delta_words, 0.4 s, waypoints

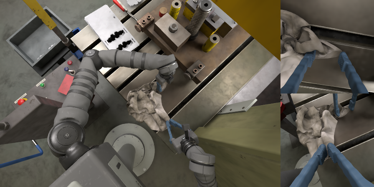R 147 803 7, -28 79 55, 89 1 45, 2. L 140 924 228, 9 99 -13, 74 3 67, 56. Camera 947, 0 98 19, 100 0 0

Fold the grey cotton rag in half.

R down 1 open 2 L right 12 up 38 away 18 ccw 2 tipright 2
